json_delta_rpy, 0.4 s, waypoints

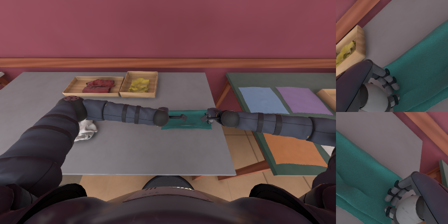R 477 -242 16, 2 0 -100, 100 2 2, 5, tips 15 39 123, 23 59 125, 6 59 125, -10 40 60, -21 40 54. L 482 18 16, 2 1 -100, -100 0 -2, 4, tips 16 -39 123, 24 -58 125, 6 -58 124, -10 -41 60, -22 -40 54. Base. Head 0 54. Camera 123 0 602, 58 0 -81, 0 -100 0

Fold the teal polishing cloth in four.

{"right": {"position": {"x": -12.4, "y": -0.8, "z": -0.2}, "grip": 0.46, "thumb": {"thumb_x": -0.4, "thumb_y": -23.6, "thumb_z": 1.1}, "index": {"index_x": 0.0, "index_y": 16.4, "index_z": 0.2}, "middle": {"middle_x": 0.0, "middle_y": 17.1, "middle_z": 0.2}, "ring": {"ring_x": 0.0, "ring_y": -0.1, "ring_z": 4.3}, "little": {"little_x": 0.0, "little_y": -1.0, "little_z": 4.0}}, "left": {"position": {"x": -11.7, "y": 0.0, "z": 0.0}, "grip": 0.46, "thumb": {"thumb_x": -0.8, "thumb_y": 23.3, "thumb_z": 1.4}, "index": {"index_x": 0.0, "index_y": -18.3, "index_z": 0.7}, "middle": {"middle_x": 0.0, "middle_y": -18.6, "middle_z": 0.5}, "ring": {"ring_x": 0.0, "ring_y": 0.0, "ring_z": 5.1}, "little": {"little_x": 0.9, "little_y": 1.9, "little_z": 3.7}}, "base": {"forward": 0.2, "left": 0.0, "turn_left": 0.0}}
